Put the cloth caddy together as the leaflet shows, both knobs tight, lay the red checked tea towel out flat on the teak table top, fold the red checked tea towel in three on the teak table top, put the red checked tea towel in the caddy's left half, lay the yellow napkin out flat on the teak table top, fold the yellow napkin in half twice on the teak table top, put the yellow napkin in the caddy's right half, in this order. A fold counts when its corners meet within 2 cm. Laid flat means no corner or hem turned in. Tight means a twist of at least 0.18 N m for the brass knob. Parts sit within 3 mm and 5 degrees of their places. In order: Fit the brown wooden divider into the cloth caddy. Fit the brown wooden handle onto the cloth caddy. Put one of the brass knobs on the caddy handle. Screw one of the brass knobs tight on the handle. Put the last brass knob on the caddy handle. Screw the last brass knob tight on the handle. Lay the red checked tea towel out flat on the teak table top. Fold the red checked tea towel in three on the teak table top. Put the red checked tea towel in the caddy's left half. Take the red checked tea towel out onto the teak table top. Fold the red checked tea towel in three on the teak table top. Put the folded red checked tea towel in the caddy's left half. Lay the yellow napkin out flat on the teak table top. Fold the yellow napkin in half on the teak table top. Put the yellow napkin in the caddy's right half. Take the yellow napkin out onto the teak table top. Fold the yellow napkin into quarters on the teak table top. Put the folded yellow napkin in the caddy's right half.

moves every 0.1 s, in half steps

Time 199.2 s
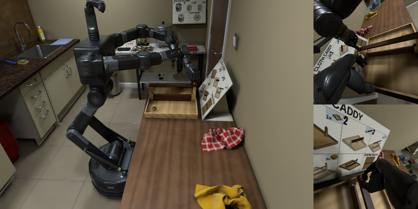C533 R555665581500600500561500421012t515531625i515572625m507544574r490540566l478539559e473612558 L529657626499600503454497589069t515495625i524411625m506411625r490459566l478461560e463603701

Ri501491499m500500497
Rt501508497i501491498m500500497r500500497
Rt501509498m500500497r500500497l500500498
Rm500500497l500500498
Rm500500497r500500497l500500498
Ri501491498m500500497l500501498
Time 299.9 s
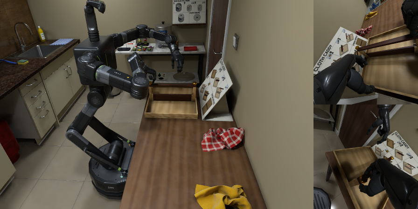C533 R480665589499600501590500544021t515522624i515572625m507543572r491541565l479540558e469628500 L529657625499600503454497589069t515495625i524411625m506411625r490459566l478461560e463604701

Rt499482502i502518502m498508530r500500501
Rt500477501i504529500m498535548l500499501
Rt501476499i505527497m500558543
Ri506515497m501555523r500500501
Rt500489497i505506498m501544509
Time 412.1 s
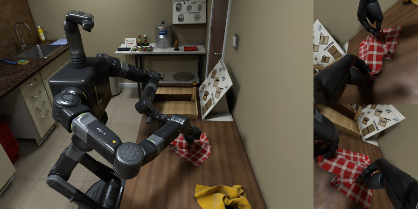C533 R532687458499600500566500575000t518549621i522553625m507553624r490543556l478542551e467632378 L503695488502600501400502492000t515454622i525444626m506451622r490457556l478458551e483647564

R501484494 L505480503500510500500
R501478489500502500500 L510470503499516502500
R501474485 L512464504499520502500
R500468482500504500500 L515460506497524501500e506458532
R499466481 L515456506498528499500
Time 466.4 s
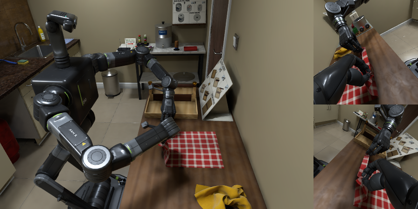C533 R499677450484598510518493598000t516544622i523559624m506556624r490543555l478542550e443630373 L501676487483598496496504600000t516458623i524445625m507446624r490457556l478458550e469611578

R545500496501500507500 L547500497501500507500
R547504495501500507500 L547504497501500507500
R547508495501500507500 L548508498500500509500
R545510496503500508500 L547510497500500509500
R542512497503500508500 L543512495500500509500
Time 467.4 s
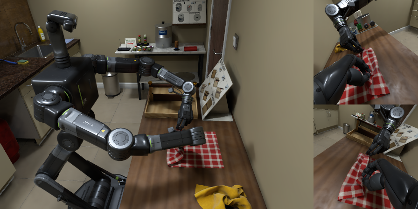C533 R520685448471595512518494598000t516544622i523559624m506556624r490543555l478542550e457631397 L521684485471595495496504600000t516458623i524445625m507446624r490457556l478458550e476621557

R514516498499500502500 L513516500501500503500
L504508500
hold
hold
hold
L499498502
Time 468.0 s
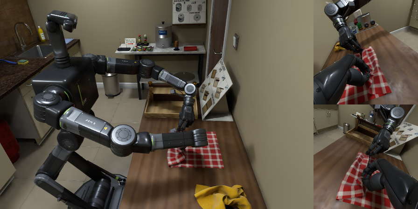C533 R521687448470595511519494598000t516544622i523559624m506556624r490543555l478542550e459631402 L523686485470595495496504600000t516458623i524445625m507446624r490457556l478458550e476623554

hold
hold
R493492501502500501500 L494492499
R488486501 L491486500e502488505
R482480500501500503500 L487478500499500502500
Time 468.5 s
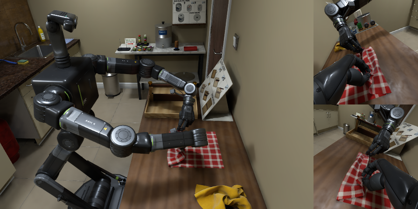C533 R521686448470595512519493598000t516544622i523559624m506556624r490543555l478542550e459631401 L522685485470595495496503600000t516458623i524445625m507446624r490457556l478458550e476622554

R477474501501500503500 L481474501501498503500
R472470501502500505500e492490469 L477470501500498504500
R470468502502500505500 L472468501500498504500
R470468502502502505500 L470468502499498506500
R467468503503502506500 L468468501499496506500
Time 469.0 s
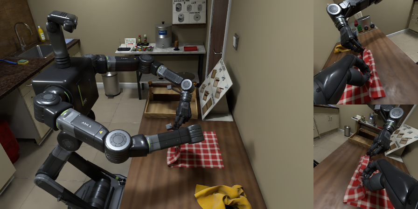C533 R514679448467593513519493598000t516544622i523559624m506556624r490543555l478542550e456629392 L517679485467594495494503600000t516458623i524445625m507446624r490457556l478458550e475618561

R465470502503502508500 L465472502499496506500
R465472502503502508500 L465474502498496508500e494482524
R463476501503504508500 L467480503500498509500
R462484500503504508500 L465488502500498509500
R459492501502504510500 L462496503500496509500
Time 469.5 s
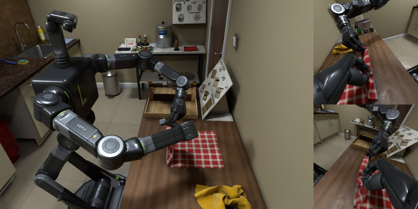C533 R506674449461591516522493597000t516544622i523559624m506556624r490543555l478542550e451629384 L508674486461592493491503600000t516458623i524445625m507446624r490457556l478458550e473615567

R458496503503502508500 L461496505498496508500
R460496504501502507500 L463496506499496506500
R464496504501502507500 L467498503499498506500
R472496501502502505500 L472498501499498506500
R478500500503502504500 L479498501
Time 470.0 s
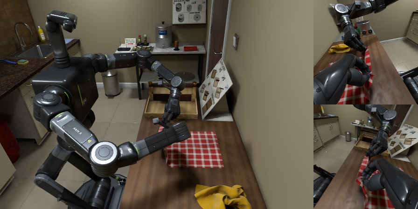C533 R497673450456588517525493597000t516544622i523559624m506556624r490543555l478542550e447631379 L500673486456589491488504599000t516458623i524445625m507446624r490457556l478458550e471615573

R487498500501502503500 L488498501
L493498501
hold
hold
hold
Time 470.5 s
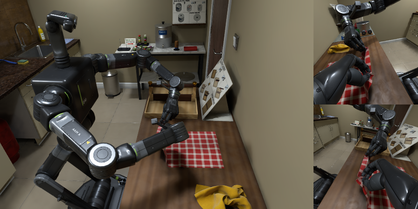C533 R495673450455587518526493596000t516544622i523559624m506556624r490543555l478542550e446631378 L499673486455589491488504599000t516458623i524445625m507446624r490457556l478458550e471615574

hold
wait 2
R497498501
R495498502 L495498502 B501500500
R490498502 L490498502 B503500500
R488500501 L487498502 B505500500
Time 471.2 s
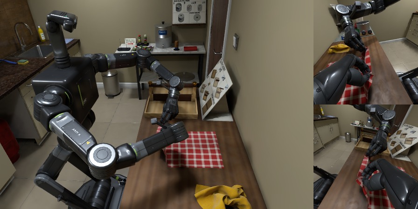C533 R495673450455587518526493596000t516544622i523559624m506556624r490543555l478542550e446631378 L499673487455589491488504599000t516458623i524445625m507446624r490457556l478458550e471615574

R486500502e494494490 L486500502 B507500500
R481498501 L481500501 B509500500
R477496501 L476498503e496490512 B511500500
R471498503 L471498503 B512500500
R470498502 L470498505 B513500500
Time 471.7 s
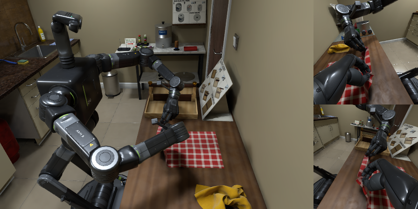C533 R495673450455587518526493596000t516544622i523559624m506556624r490543555l478542550e449631374 L499674487455589491488504599000t516458623i524445625m507446624r490457556l478458550e475614577

R467498503 L467496503 B514500500
R466498505 L466496505 B515500500
R464498504 L464498504 B515500500
R463498506 L464498504 B516500500
R462498503 L463500506 B516500500
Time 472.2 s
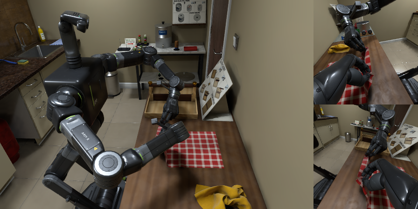C533 R495673450455587518526493596000t516544622i523559624m506556624r490543555l478542550e452631368 L499673486455589491488504599000t516458623i524445625m507446624r490457556l478458550e480613580

R464498504 L464498504 B516500500
R464498504 L464498504e491490513 B515500500
R464498504 L464498504 B515500500
R467498503 L466498505 B514500500
R469500504 L469500504 B513500500
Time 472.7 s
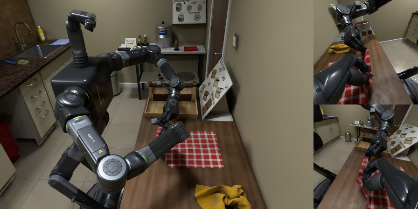C533 R495673450455587518526493596000t516544622i523559624m506556624r490543555l478542550e456631364 L499673487455589491488504599000t516458623i524445625m507446624r490457556l478458550e486612583

R471498503 L473498504 B512500500
R476498503 L476496503 B511500500
R478498502 L478496502 B509500500
R481498501 L481498501 B507500500
R486498502 L486498502 B505500500
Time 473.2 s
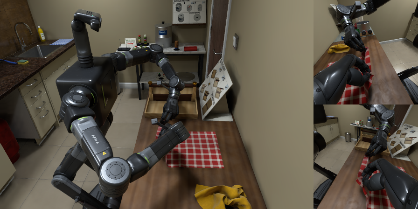C533 R495673449455587518526493596000t516544622i523559624m506556624r490543555l478542550e458631361 L499673486455589491488504599000t516458623i524445625m507446624r490457556l478458550e490611585

R490496502 L490498502 B503500500
R495498502 L495498502
hold
R497498501
hold
hold
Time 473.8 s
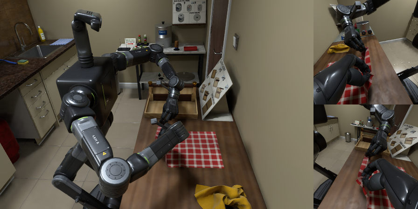C533 R495673450455587518526493596000t516544622i523559624m506556624r490543555l478542550e459631361 L498673487455589491488504599000t516458623i524445625m507446624r490457556l478458550e490611585

R497504501501500503500 L498502499499500502500
R497512501502502505500 L497508501499498506500
R497520501503502508500 L499514502499498511500
R498522499503502511500 L501518503498498512500
R507522499502502513500 L507520499498498512500
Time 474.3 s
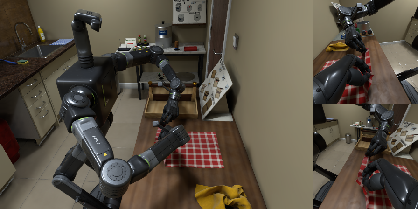C533 R495677450450584520527493596000t516544622i523559624m506556624r490543555l478542550e459634362 L499676487450586490487504599000t516458623i524445625m507446624r490457556l478458550e490614585

R519522499503502515500 L513520500499498515500
R529522497504502513500 L525520500499498515500
R533522497504500513500 L531522501497498514500
R530522498503500511500 L530522500496498512500
R525522500503502508500 L527524500499498511500
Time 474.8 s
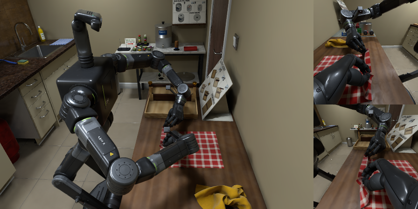C533 R501682449441577523529493595000t516544622i523559624m506556624r490543555l478542550e463638367 L504682487440579487484504599000t516458623i524445625m507446624r490457556l478458550e492622581

R522522500501502507500 L525522500500500509500
R523522499501502507500 L525524500498500508500
R523524499503500508500 L525524500499498506500
R523522499503500506500 L526524498499498506500
R525520500502500505500 L526522498499500506500
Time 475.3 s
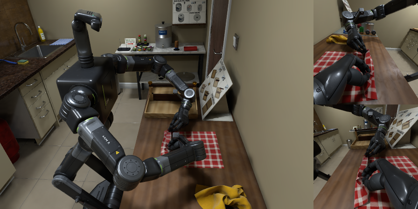C533 R507688449436573525530493595000t516544622i523559624m506556624r490543555l478542550e467642374 L511688486434574486483504599000t516458623i524445625m507446624r490457556l478458550e494627575

R526518498 L524522497499500506500
R524518497501500503500 L522520498
R520518497501500503500 L520518497499500502500
R514514498 L517512498499500502500e501522480
R510510498499500502500 L510508498
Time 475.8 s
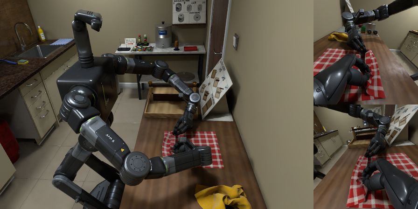C533 R513693449434570526531494595000t516544622i523559624m506556624r490543555l478542550e471644380 L517693485432571485483504598000t516458623i524445625m507446624r490457556l478458550e496633568

R505504498 L504506500
hold
hold
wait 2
R500500500 L500498500
R504502500 L504502500
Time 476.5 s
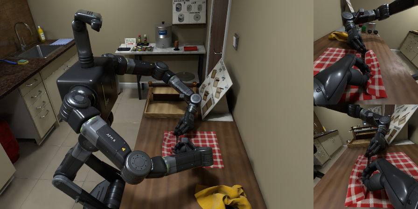C533 R514694448434570526531494595000t516544622i523559624m506556624r490543555l478542550e472644381 L518694485431571485483504598000t516458623i524445625m507446624r490457556l478458550e496634567

R509504500 L510504498
R513504500 L513506498502500501500
R516506499503500499500e515496519 L514508498
R516508499 L514508498
R519508499 L516508499
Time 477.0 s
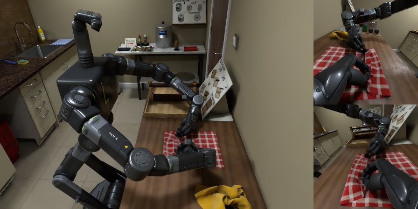C533 R518696448434570527531493595000t516544622i523559624m506556624r490543555l478542550e475644385 L521696485431571486483503599000t516458623i524445625m507446624r490457556l478458550e497635563

R518508500 L516506499
R517508498 L514506498
R514506498 L514506498e501514480
R512504499 L510504498
R506502501 L507502499
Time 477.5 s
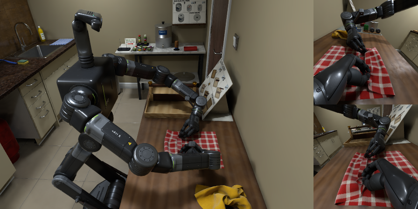C533 R522698448434570527531493595000t516544622i523559624m506556624r490543555l478542550e478644391 L525698485431571486483504599000t516458623i524445625m507446624r490457556l478458550e498638559

R503500499 L504500502
R500498500
hold
hold
R498496499498500499500t501507497m500496498r500500501l500500501 L499496502501500498500t500490496i498507498m499505498r500500501l500500501
R500494496497500496500t500499500i500498500m500500499r500498503 L502494505500500496500t499497499i499503499m499501499r500500503
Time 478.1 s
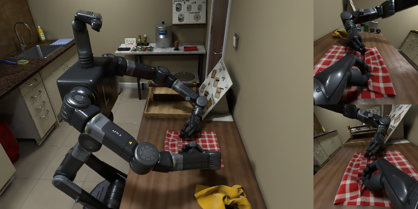C533 R523698448434570526531493595000t516544622i523559624m506556624r490543556l478542551e479644391 L526698485431571486483503599000t516458623i524445625m506446624r490457556l478458551e498638558

R505492491496502491500t499487502i500505501m500508501r500498506l501498505 L507492508501500489500t499510501i499493500m500492501r500502508l501502505
R508490489496502487500t499488503i500503501m500506502r500498509l501497508 L511492508503498486500t499507501i500496500m500495501r500501506l501503508
R515488488494502481500t499484503i500509501m500510502 L519488507503498481500t499514501i500490500m501490501
R521486491493500478500t500494501i500502500m500503501 L523486508503498477500t500506501i500496501m500497501r500500502
R527480492492502473500t500493500i500506500m500506500r500500502 L529482506504498471500t500508500i500492500m500493500r500500502
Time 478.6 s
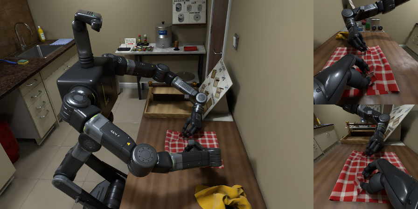C533 R526697445443579524531494595023t515528625i523566626m506566626r490540565l479539559e478642387 L530696487441580487483504598018t515470624i524437625m506437625r490459563l479461559e498635562

R529476492489502469500l500500501 L530478507505498469500t500506500i500494500m500494500
R528470490488502467500 L531468505506498467500t500505500i500495500r500500502
R529464488489502465500e493468467 L530464507507498465500r500501501
R526460489491504466500 L529460506505498464500
R521458491490504468500 L524458506505498464500
